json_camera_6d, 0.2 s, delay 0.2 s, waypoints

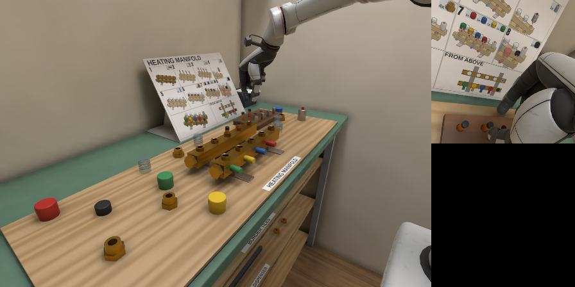R 135 -183 926, 2 92 39, -42 -35 84, 12, tips 21 43 176, 22 90 178, 9 62 106, -14 57 94, -30 56 84. Base. Camera 321, -2 -91 -41
{"arm": {"position": [0.135, -0.183, 0.926], "rotation": [-0.905, 0.187, -0.382, -0.425, -0.346, 0.837], "gripper": 0.012, "thumb": [0.021, 0.043, 0.176], "index": [0.022, 0.090, 0.178], "middle": [0.009, 0.062, 0.106], "ring": [-0.014, 0.057, 0.094], "little": [-0.030, 0.056, 0.084]}, "base": [0.000, 0.000, 0.000]}

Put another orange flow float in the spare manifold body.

{"arm": {"position": [0.137, -0.179, 0.937], "rotation": [-0.906, 0.189, -0.378, -0.422, -0.360, 0.832], "gripper": 0.011, "thumb": [0.021, 0.043, 0.176], "index": [0.022, 0.089, 0.178], "middle": [0.009, 0.061, 0.105], "ring": [-0.014, 0.057, 0.093], "little": [-0.030, 0.056, 0.084]}, "base": [0.000, 0.000, 0.000]}
